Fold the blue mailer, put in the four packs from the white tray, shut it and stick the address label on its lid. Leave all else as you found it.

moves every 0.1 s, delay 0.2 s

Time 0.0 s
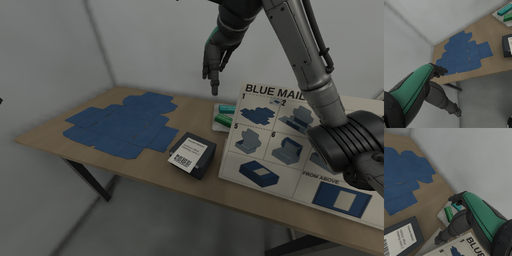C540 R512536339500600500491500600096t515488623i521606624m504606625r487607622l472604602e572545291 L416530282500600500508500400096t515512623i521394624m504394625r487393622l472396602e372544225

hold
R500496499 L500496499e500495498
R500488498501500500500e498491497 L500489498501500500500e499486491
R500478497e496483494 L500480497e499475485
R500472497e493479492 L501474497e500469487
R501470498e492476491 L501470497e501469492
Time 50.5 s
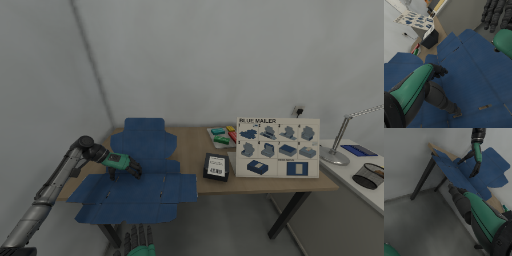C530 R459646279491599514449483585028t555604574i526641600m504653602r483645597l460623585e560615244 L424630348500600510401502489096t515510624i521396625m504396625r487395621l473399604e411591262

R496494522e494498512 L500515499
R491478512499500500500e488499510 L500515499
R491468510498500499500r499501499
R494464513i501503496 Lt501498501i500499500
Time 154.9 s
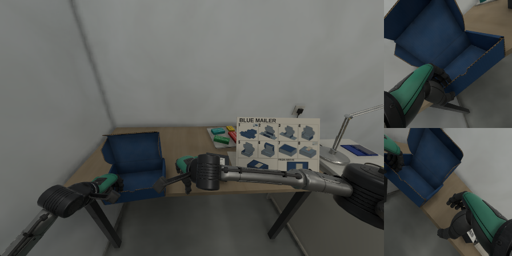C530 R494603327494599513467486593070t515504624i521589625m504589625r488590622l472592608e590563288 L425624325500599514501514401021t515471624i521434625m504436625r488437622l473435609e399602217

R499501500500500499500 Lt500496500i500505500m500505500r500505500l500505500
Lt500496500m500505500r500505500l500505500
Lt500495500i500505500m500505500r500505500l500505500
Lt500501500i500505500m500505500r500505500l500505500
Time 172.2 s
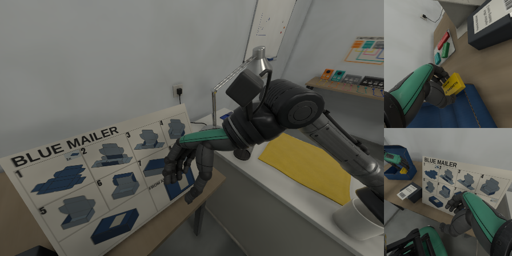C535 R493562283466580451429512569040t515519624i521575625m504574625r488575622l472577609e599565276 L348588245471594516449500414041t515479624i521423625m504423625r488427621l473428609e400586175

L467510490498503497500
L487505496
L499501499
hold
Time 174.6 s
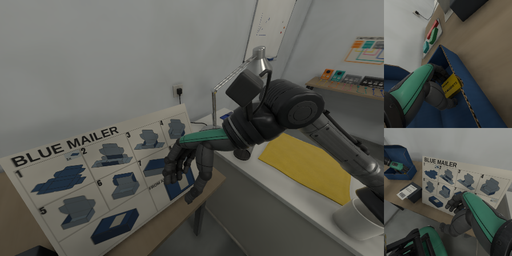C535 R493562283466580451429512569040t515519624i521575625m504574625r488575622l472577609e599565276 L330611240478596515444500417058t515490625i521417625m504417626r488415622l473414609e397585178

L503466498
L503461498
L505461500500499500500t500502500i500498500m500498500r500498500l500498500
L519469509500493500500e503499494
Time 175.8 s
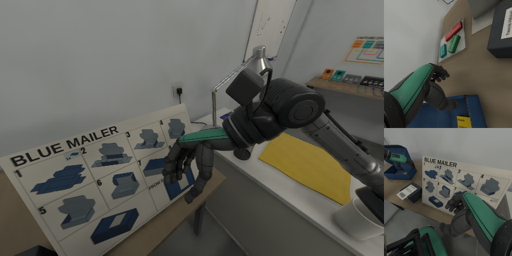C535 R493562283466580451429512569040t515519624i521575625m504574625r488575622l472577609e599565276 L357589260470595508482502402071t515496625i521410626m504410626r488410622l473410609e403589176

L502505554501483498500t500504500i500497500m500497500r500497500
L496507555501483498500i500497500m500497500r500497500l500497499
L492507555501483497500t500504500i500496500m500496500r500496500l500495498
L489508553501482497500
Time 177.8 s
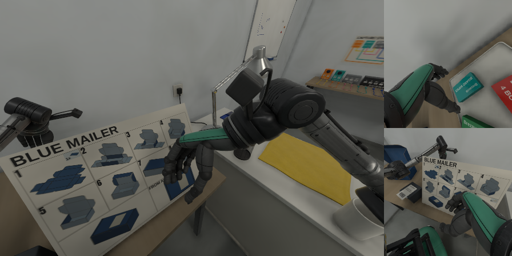C535 R493562283466580451429513569040t515519624i521575625m504574625r488575622l472577609e599565276 L363595337485596479581500441091t515506625i521400626m504401626r487400622l472400605e390572252

hold
hold
hold
L500514500t500498500i500502500m500502500r500503500
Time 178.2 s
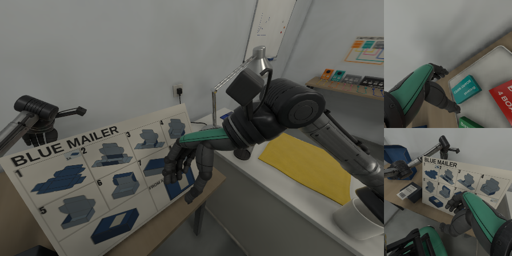C535 R493562283466580451429512569040t515519624i521575625m504574625r488575622l472577609e599565276 L363595338485596479581500441091t515506625i521400626m504401626r487400622l472400605e390572252

L500527499t500493500i500507500m500507500r500508500l501504502
L501534498t500491500i500508500m500505500r500505500
L500528499t500493501i500503500m500502500r500504500l501505502
L500523500t500501500m500501500r500502500l500501500
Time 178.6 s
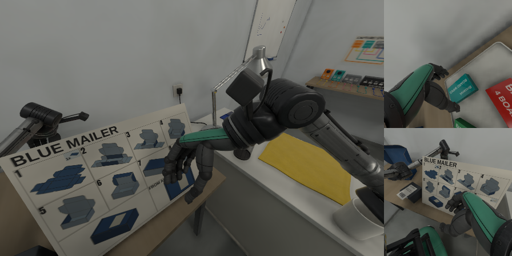C535 R493562283466580451429512569040t515519624i521575625m504574625r488575622l472577609e599565276 L363604337485596479581500441079t515500625i521407626m504406626r488406622l472403606e391575250

L500518500t500498500i500503500m500505500r500505500l500503501
L500510500t500500499i500503500m500505500r500505500l500504502
L500504499m500505499l500505502
Lt500498500i500503500m500503500
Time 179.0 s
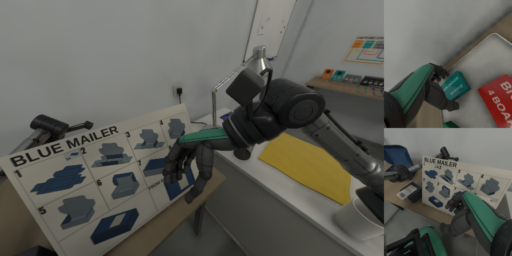C535 R493562283466580451429512569040t515519624i521575625m504574625r488575622l472577609e599565276 L363611337485596479581500441073t515497625i521409626m504410626r488410622l473406607e391577249

Lt500494500i500505500m500504500r500503500l500504501
Lt500489500i500510500m500509501r500508500l500507501
Lt500490500i500510500m500511500r500511500
Lt500491500i500509500m500505500r500505500l500505500
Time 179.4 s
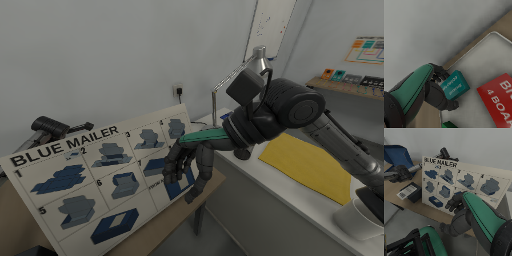C535 R493562283466580451429512569040t515519624i521575625m504574625r488575622l472577609e599565276 L363612337485596479581500441062t515492625i521415626m504415626r488414622l473412609e391577249

Lt500497500m500504500r500504500l500503500
Lt501488499i500505499m500504499r500505500l500506500
Lt502473495i500513498m500508498
Lt503460489i500519496m500511497r500505499
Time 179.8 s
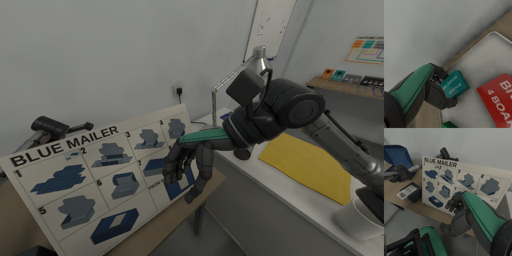C535 R493562283466580451429512569040t515519624i521575625m504574625r488575622l472577609e599565276 L363612337485596479581500441052t515488625i521421626m504421626r488421622l473419610e391577249

L500498500t502465491i500517497m501509498r500505499
L500494500t501468492i499518497m501512498l499504500
L500486500t500474494i499515497m501510498r500504499
L501475500t499480496i500512498m500508498r500503500
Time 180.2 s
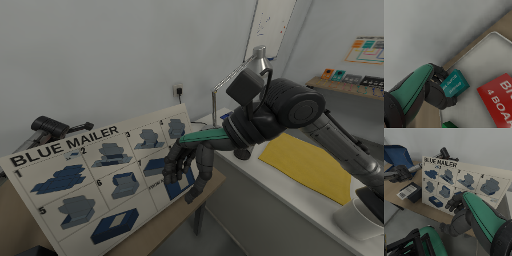C535 R493562283466580451429512569040t515519624i521575625m504574625r488575622l472577609e599565276 L363611337485596479581500441048t516485625i521422626m504422625r487422622l473423610e391577249

L499465497t498486498i500509499m500506499r501502500e493487502
L489464484501501500500t498489498i500507499m500505499
L477469468502502499500t498491499i500505499m500504499r500501500
L470477456502502498500t499492499i500504499
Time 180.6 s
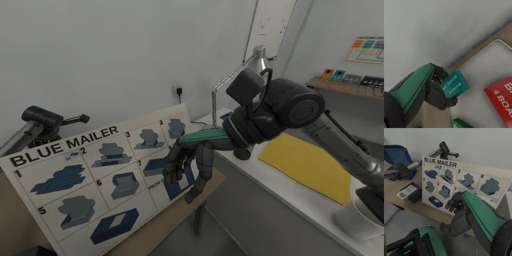C535 R493562283466580451429512569040t515519624i521575625m504574625r488575622l472577609e599565276 L362599335484597479581501441050t515487624i521422625m504422626r488422622l472426610e388573248

L471481452502502498500t499488499i500505499
L476486451501502498500t500483498i500507499m500505499
L483488453501502499500t500480497i500509499m500506499r500502499
L491491460500502499500
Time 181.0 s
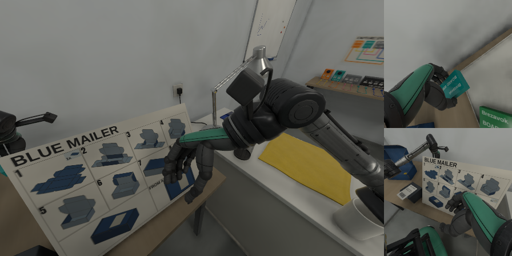C535 R493562283466580451429512569040t515519624i521575625m504574625r488575622l472577609e599565276 L351592317486597483579501438050t515487624i521422625m504422625r487422622l472426610e378568229

L497493466499502499500
L502495467498502498500t500482498
L506496464
L510498457497501499500t500484498i500508499
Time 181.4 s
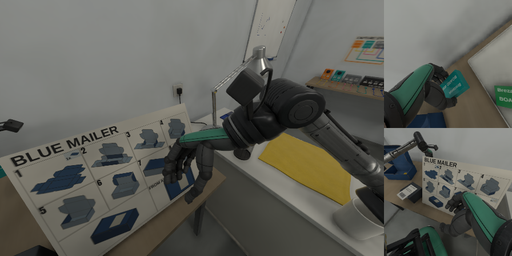C535 R493562283466580451429512569040t515519624i521575625m504574625r488575622l472577609e599565276 L349588303486598483577500436050t515487624i521422625m504422625r487422621l472426610e374562213

L512499450
L515498446496500500500t500485498r501501500
L515498444
L511497443
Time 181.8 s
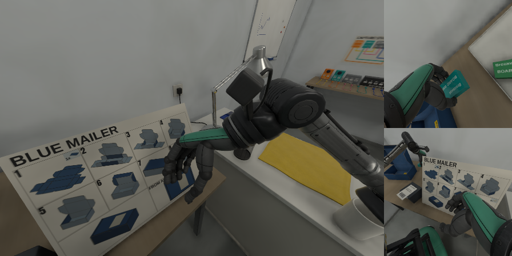C535 R493562283466580451429513569040t515519624i521575625m504574625r488575622l472577609e599565276 L354587284486597481576498435050t515487624i521422625m503422625r487422621l472426610e380575201

L504497441498499500500
L495496441498498500500e529518465
L488497442499498500500e530515467
L479497445500497500500e529512472
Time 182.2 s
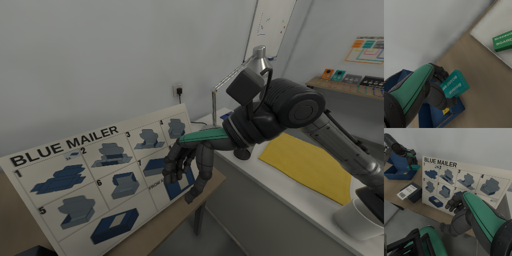C535 R493562283466580451429512569040t515519624i521575625m504574625r488575622l472577609e599565276 L356586262486597480576498436050t515487624i521422625m504422625r488422621l472426610e392586187

L471498448500497501500
L463499453500496501500
L459502457500496501500
L455504463499496501500
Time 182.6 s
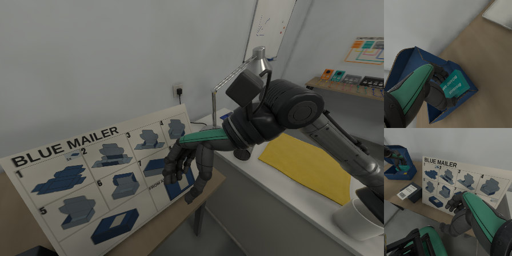C535 R493562283466580451429512569040t515519624i521575625m504574625r488575622l472577609e599566276 L346585242486597480579499438050t515487624i521422625m504422625r488422621l472426610e402590179

L453506467499496502500
L452509470499496502500
L455511474499496502500
L471508484
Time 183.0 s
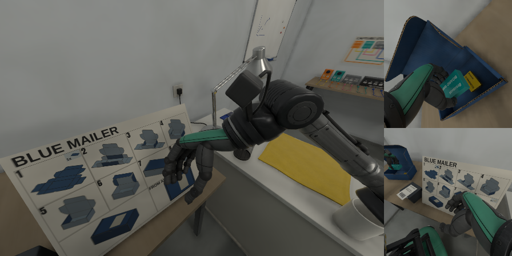C535 R493562283466580451429512569040t515519624i521575625m504574625r488575622l472577609e599565276 L327588228486597479582499443050t515487624i521422625m504422625r488422621l472426610e402589177

L488503493
hold
hold
hold
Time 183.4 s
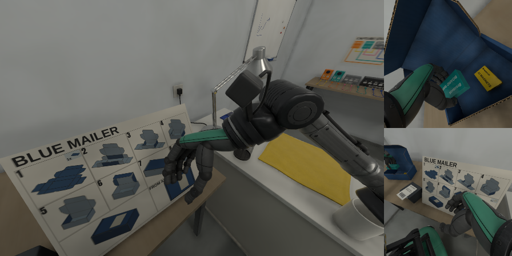C535 R493562283466580451429512569040t515519624i521575625m504574625r488575622l472577609e599565276 L320590223486596478583500444050t515487624i521422625m504422625r488422621l472426610e401589177

L497520501
L494539501e513508496
L494548502
L495541502
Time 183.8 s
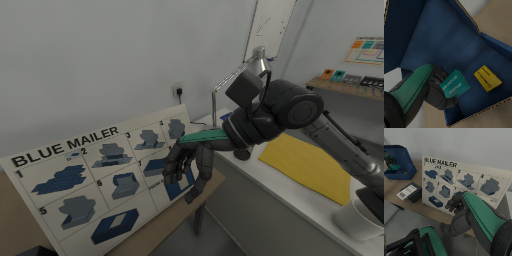C535 R493562283466580451429512569040t515519624i521575625m504574625r488575622l472577609e599565276 L319597224485596478583500444050t515487624i521422625m504422625r488422621l472426610e404590176

L498532502
L500523500t501488499i499505500m501504499r500501500
L501512500t500496500i500502500m500501500
L500504500t500501500i500499500m500499500r500499500l500499500
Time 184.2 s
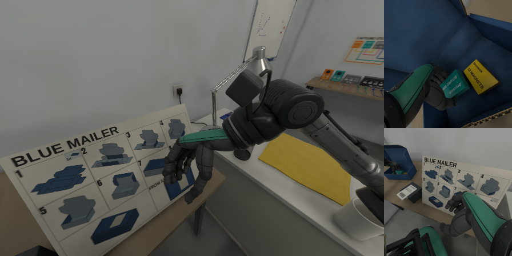C535 R493562283466580451429512569040t515519624i521575625m504574625r488575622l472577609e599565276 L318611224485596478583500445050t515487624i521422625m504422625r488422621l472426610e408593176

Lt500501500m500499500r500498500l500498500
Lt500502500i500498500m500498500r500497500l500497500
Lt500502500i500498500m500498500r500497500l500497500
Lt500505500i500495500m500494500r500494500l500493500
Lt500506500i500493500m500492500r500493500l501488500
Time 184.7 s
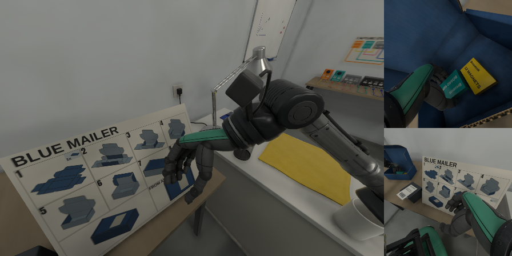C535 R493562283466580451429512569040t515519624i521575625m504574625r488575622l472577609e599565276 L317612224485596478583500444055t515490625i521420625m504420626r488419621l472424610e409594176

Lt500504500
hold
L500498500l500498499
L500492500
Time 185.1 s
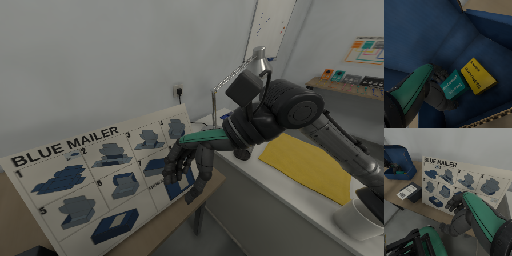C535 R493562283466580451429512569040t515519624i521575625m504574625r488575622l472577609e599565276 L317612224485596478583500444067t515495625i521413625m504412626r488412621l473411609e409594176

L500483499t500499500
L501472498l499497499
L502464498
L503459499
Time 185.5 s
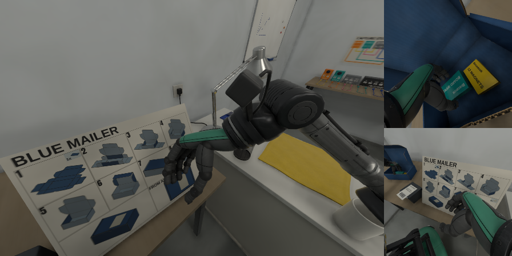C535 R493562283466580451429512569040t515519624i521575625m504574625r488575622l472577609e599565276 L318606224485596478583500445067t515494625i521413625m504412626r488412621l474414610e407592176

L505459500t500501500i500498500m500499500r500498500l499496499
L520465505500507499500l499496499
L537472511499514498500t500503500i500497500m500498500r500497500l499495498
L548479517499519498500
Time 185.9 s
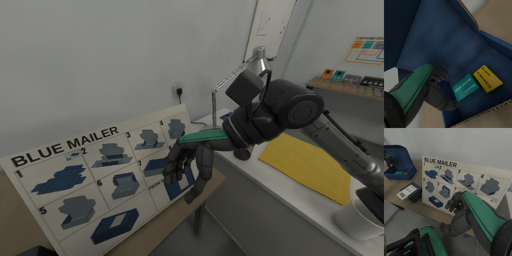C535 R493562283466580451429512569040t515519624i521575625m504574625r488575622l472577609e599565276 L321591224485597479582500442068t515495625i521411625m504411626r488411621l473410609e402589176

L550484520500520498500t500503500i500497500m500497500r500498500l500497499
L548488523500520497500i500498500
L544491526500520496500t500503500i500498500m500497500r500497500l499495498
L539494531500520496500t500502500l500497499e495498503
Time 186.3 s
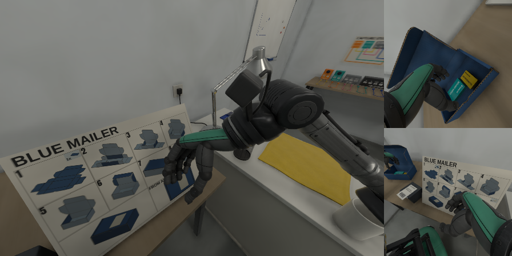C535 R493562283466580451429512569040t515519624i521575625m504574625r488575622l472577609e599565276 L339583232481597483564498423074t515498625i521408625m504409626r488408621l473408608e405590175

L534498537500521496500t500503500i500497500m500497500r500497500l500497499
L529501545500521496500i500498500
L524504551500520495500t500502500i500497500m500497500r500498500l500497499
L520507554500519495500
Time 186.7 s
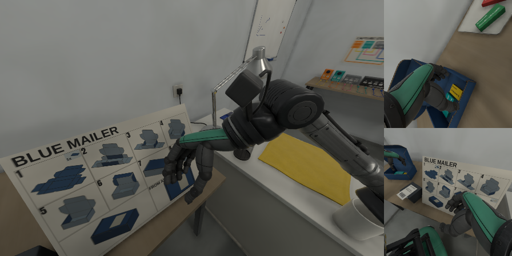C535 R493562283466580451429512569040t515519624i521575625m504574625r488575622l472577609e599565276 L353582247481597487539495408080t515501625i521406625m504406626r488405621l473405607e402589177

L515510555500518496500t500502500i500497500m500498500r500497500l500498499
L510512556501517496500t500502500
L506513557501517497500t500503500i500498500m500498500r500497500l500498499
L504515558502517498500
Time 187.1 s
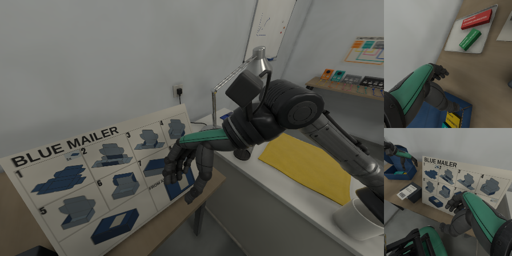C535 R493562283466580451429512569040t515519624i521575625m504574625r488575622l472577609e599565276 L360586269484598490515493401085t515503625i521403625m504403626r488403622l473402606e392585186

L504516559503517499500t500502500i500498500m500497500r500498500l500498499
L507515557503517499500
L510514556504518500500t500502500i500498500r500498500e480478527
L516513555505519501500t500501500
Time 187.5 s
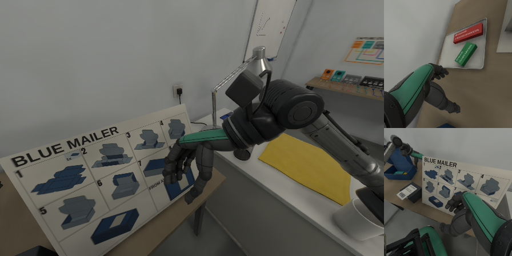C535 R493562283466580451429512569040t515519624i521575625m504574625r488575622l472577609e599565276 L362592292485599495491494401090t515506624i521401625m503401626r488400622l473400605e382578197

L521512553505519502500
L527508549505518502500
L531505544505517502500
L533502537504515502500
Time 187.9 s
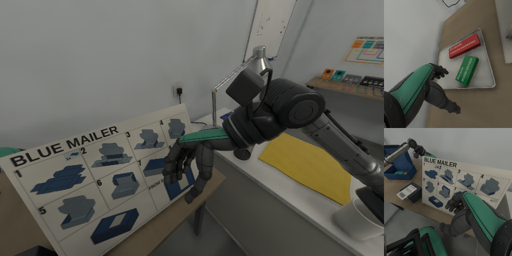C535 R493562283466580451429512569040t515519624i521575625m504574625r488575622l472577609e599565276 L369596313483598503466497406092t515507624i521399625m503400626r488399622l473400605e375566208

L533500533504513502500
L536498532504513502500
L541497534504514502500
L545500534503514503500
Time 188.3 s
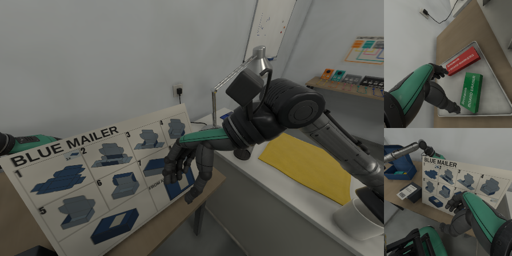C535 R493562283466580451429512569040t515519624i521575625m504574625r488575622l472577609e599565276 L382596327481598511449499414092t515507624i521399625m503400626r488399622l473400605e374563220

L544503532503513503500
L530503520502509502500
L512500508
hold
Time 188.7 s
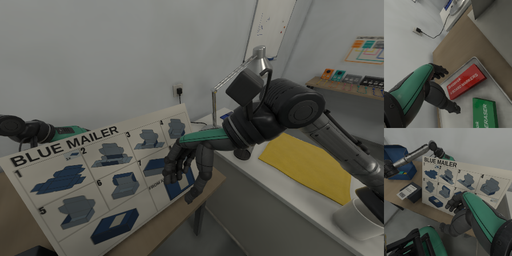C535 R493562283466580451429513569040t515519624i521575625m504574625r488575622l472577609e599565276 L398597339480596517435500424092t515507624i521399625m504400626r488399622l473400605e380571234

hold
L500500500
L500507500t500496500i500505500m501504500r500505500l500502501
L500520499
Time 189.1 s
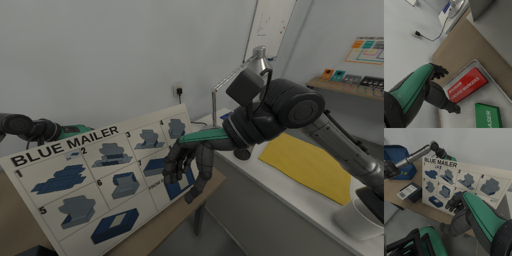C535 R493562283466580451429512569040t515519624i521575625m504574625r488575622l472577609e599565276 L399597339480596517434500424092t515507624i521399625m503400626r488399622l473400605e381571234

L500529499t500491500i500510500m500509500r500510500l500506503
L501530500t500496501i500502501m500501500r500505500
L501524502t500485501i499507501m500504500r500505500l500506502
L502520502t500498500i500503500m500503500r500503500l500501500
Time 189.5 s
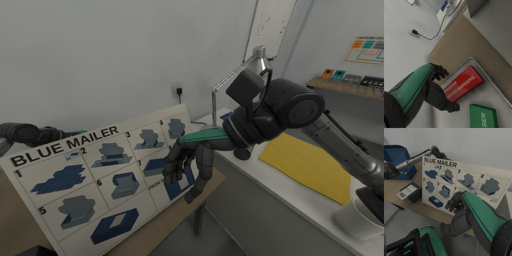C535 R493562283466580451429512569040t515519624i521575625m504574625r488575622l472577609e599565276 L399606339480596517435500424077t515499625i521408626m504407626r488408622l473405607e381574233

L501513501t500501499i500501499l500503501
Lt500503499i500500499m500504500
L500501500t500495500i500501500
Lt501477499i500511500m500506499
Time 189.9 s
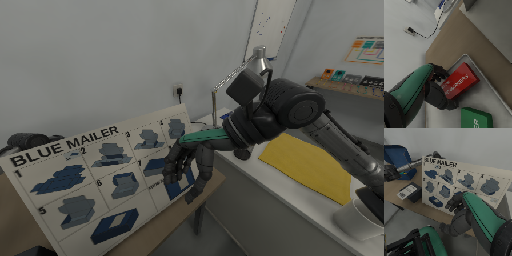C535 R493562283466580451429512569040t515519624i521575625m504574625r488575622l472577609e599565276 L399612340480596517435500424072t515497625i521410626m504410626r488411622l473408608e382576232

Lt500499500i500504500m500504500r500505500l500507501
Lt500499500i500507500m500508500r500511500l500512501
Lt500508499i500499499m500505500r500512500l500506500
Li500499500m500505500r500505500l500503500
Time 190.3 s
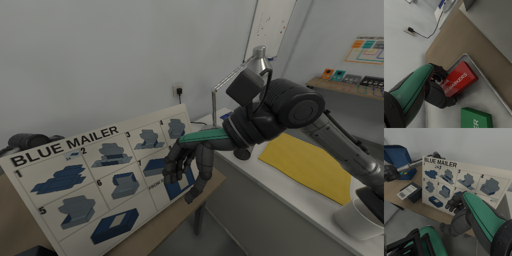C535 R493562283466580451429512569040t515519624i521575625m504574625r488575622l472577609e599565276 L399612340480596518435500424058t515489625i521416626m504416625r488415622l473416610e382576232

Lm500505500r500504500l500502500
Lt501486499i500509500m500504499
Lt502470495i500518498m500507498r500502500
Lt503459490i499524496m500510497r500502500l500502500
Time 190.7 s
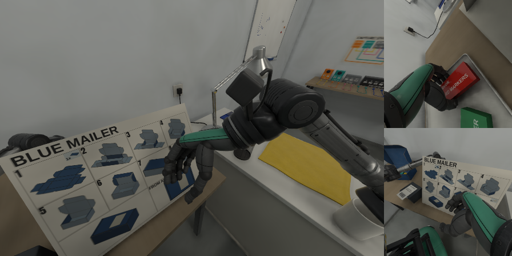C535 R493562283466580451429512569040t515519624i521575625m504574625r488575622l472577609e599565276 L399612340480596517435500424056t515490624i521416626m504422625r488423622l473421610e382576232

L500496500i499519497m500512497r500507499
L500491499t502463490i500522496m500516497l500504500
L500480500t501466491i500520496
L500469500t500470493i500518497m501513497
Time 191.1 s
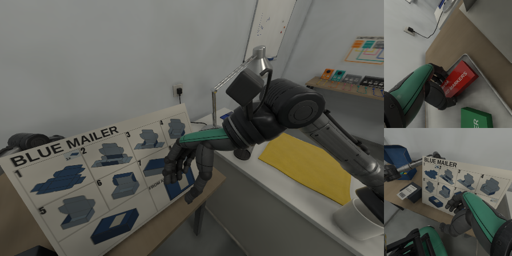C535 R493562283466580451429513569040t515519624i521575625m504574625r488575622l472577609e599565276 L399611340480596517435500424049t517485624i520420625m504422625r487423622l473423610e382576232

L490464495501497498500t499475495i500514498m501509498
L472470484502491496500t498480497i500510499m501507499r500503499
L457480475502486494500t497485498i500508499m500506499
L454486472502484494500t497488499i500506500m500505499
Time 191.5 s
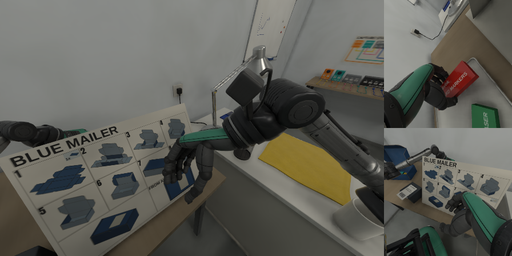C535 R493562283466580451429512569040t515519624i521575625m504574625r488575622l472577609e599565276 L394599337481597518439503421050t516486624i521421625m504422626r487424622l473425610e379571230

L460490474502485495500i500505499m500507498r501502500
L470493478502487497500t499485498i500506499m500508498e492482469
L477494478501489498500t500479497i500509499m500509498e497493474
L479494476500489498500t501475496i500510499r500502500e502506476
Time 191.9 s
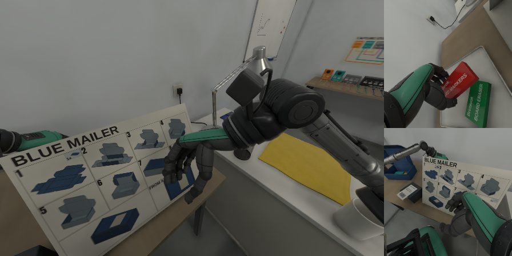C535 R493562283466580451429512569040t515519624i521575625m504574625r488575622l472577609e599565276 L379594327484597518456509411051t514488625i521422625m504422626r488425621l473425610e373562215

L478491469499486498500t501474495i500511499m500510497r500503500e507518475
L477487460497483499500t501475495
L479485453495481500500t501476496
L484482450494481501500t501478496i499510498
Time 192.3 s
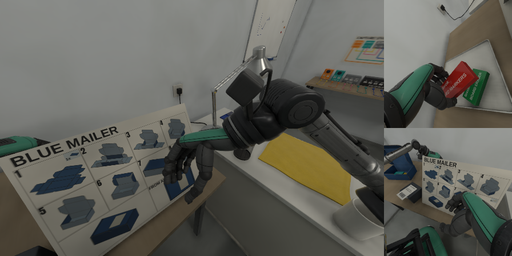C535 R493562283466580451429512569040t515519624i521575625m504574625r488575622l472577609e599565276 L370591315484598515474510404050t515487624i521421625m504422626r488425622l473425610e376568205

L490483448492481502500t501479497i499510499m501509498
L494484447491481502500t500480497
L496487445491481501500i500509499
L496488443492481500500
